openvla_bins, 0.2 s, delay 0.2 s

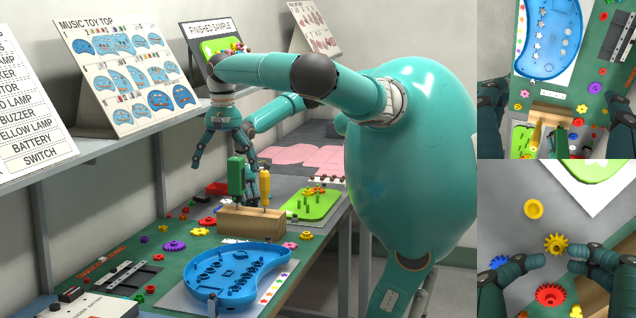R 23 148 1961, 4 97 25, 40 21 -89, 24, tips 0 -21 129, 12 20 130, -12 20 130. L -33 13 1550, 3 97 25, -98 -3 21, 126, tips 0 75 145, 12 -74 147, -12 -74 147. Base. Camera 677, -3 -97 -25

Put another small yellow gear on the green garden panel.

127 133 130 128 128 128 49 128 128 128 128 128 128 128 128 128 128 128 128 128 128 128 255 128 128 128 128 128 128 128 128 128 128 128 128
